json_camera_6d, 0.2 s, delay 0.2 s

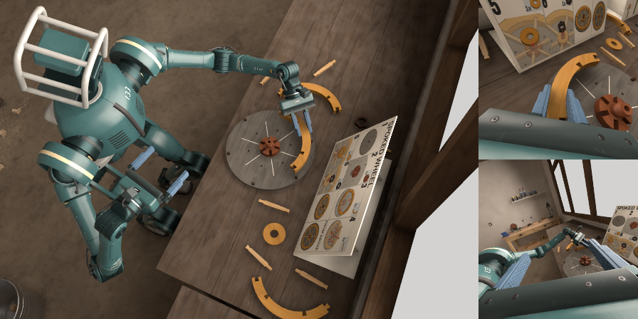R -191 10 1067, 60 -72 34, 80 54 -27, 110. L 222 -98 1382, 30 93 21, -95 31 -2, 29. Base. Camera 2081, -12 -43 -90
{"right": {"position": [-0.191, 0.010, 1.067], "rotation": [-0.011, -0.434, -0.901, 0.799, 0.538, -0.268], "gripper": 0.110}, "left": {"position": [0.222, -0.098, 1.382], "rotation": [0.083, 0.197, -0.977, -0.950, 0.311, -0.018], "gripper": 0.029}, "base": [0.000, 0.000, 0.000]}

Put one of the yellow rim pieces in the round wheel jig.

{"right": {"position": [-0.191, 0.010, 1.067], "rotation": [-0.011, -0.434, -0.901, 0.799, 0.538, -0.269], "gripper": 0.110}, "left": {"position": [0.223, -0.090, 1.397], "rotation": [0.083, 0.195, -0.977, -0.950, 0.311, -0.019], "gripper": 0.000}, "base": [0.000, 0.000, 0.000]}
